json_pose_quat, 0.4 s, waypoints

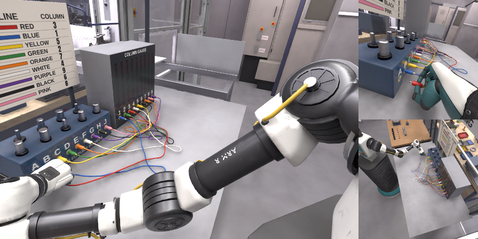R 478 -550 38, 17 -50 -85, -72 -66 24, 2, tips 18 34 106, 19 57 108, 6 45 63, -10 43 56, -22 42 51. Base. Camera 324 -18 515, -36 -80 -48, -93 37 8
{"arm": {"position": [0.478, -0.550, 0.038], "rotation": [0.205, 0.893, -0.359, 0.179], "gripper": 0.002, "thumb": [0.018, 0.034, 0.106], "index": [0.019, 0.057, 0.108], "middle": [0.006, 0.045, 0.063], "ring": [-0.010, 0.043, 0.056], "little": [-0.022, 0.042, 0.051]}, "base": [0.000, 0.000, 0.000]}

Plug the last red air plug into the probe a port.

{"arm": {"position": [0.494, -0.566, 0.039], "gripper": 0.000, "thumb": [0.019, 0.039, 0.104], "index": [0.020, 0.052, 0.105], "ring": [-0.010, 0.041, 0.057], "little": [-0.021, 0.042, 0.051]}, "base": [0.000, 0.001, 0.001]}
